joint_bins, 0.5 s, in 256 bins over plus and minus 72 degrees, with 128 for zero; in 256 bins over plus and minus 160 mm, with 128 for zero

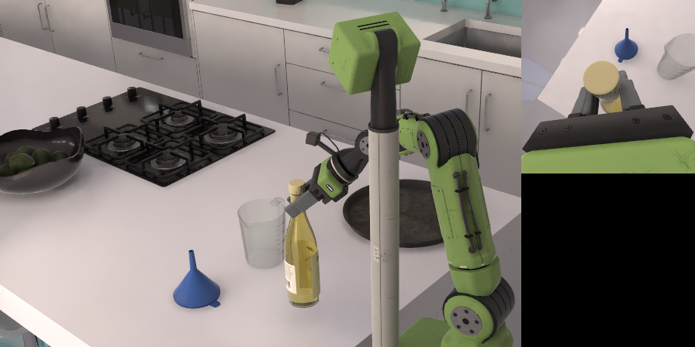R joints -97 10 -39 113 -54 18 153, 2 436 299, -44 63 -64, 82 57 0, 33. Torso joints 280. Camera -1098 -616 1150, 62 64 -45, 69 -72 -8

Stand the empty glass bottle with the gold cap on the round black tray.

132 128 127 128 128 128 129 0 128
